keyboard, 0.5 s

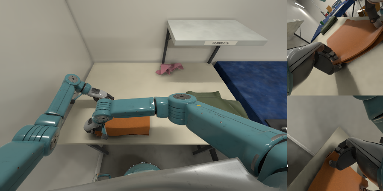R -233 542 182, 9 100 0, -100 9 2, 22, tips 15 31 123, 21 67 124, 4 70 125. L -232 543 356, 14 99 0, -99 14 -3, 21, tips 16 -32 122, 21 -66 124, 4 -70 124. Base. Head -8 52. Camera 560, 0 79 61, 100 0 0

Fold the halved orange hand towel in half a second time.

R> d2 w1 l1 z14 thumb -1 -10 2 index 0 3 0 middle 0 1 1 L> d2 r1 l1 z15 thumb 0 10 2 index 0 -6 2 middle 0 -2 1
